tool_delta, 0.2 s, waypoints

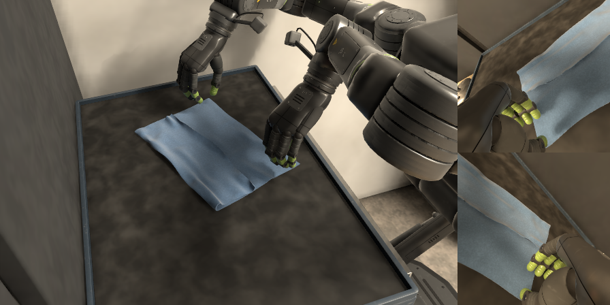R -76 532 796, 0 100 0, -81 0 -59, 26, tips 15 26 124, 21 67 125, 4 68 125, -13 68 122, -27 70 109. L 85 532 595, 0 100 1, 80 0 60, 25, tips 15 -27 124, 21 -67 125, 4 -67 125, -12 -68 122, -28 -70 110. Camera 567, -3 67 74, 100 4 0

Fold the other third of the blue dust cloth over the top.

R496501521500500500499t500500500i500500500m500498500r500501500l500500500 L500498521499500500501t500501500i500500500m500501500r500500500l500500500
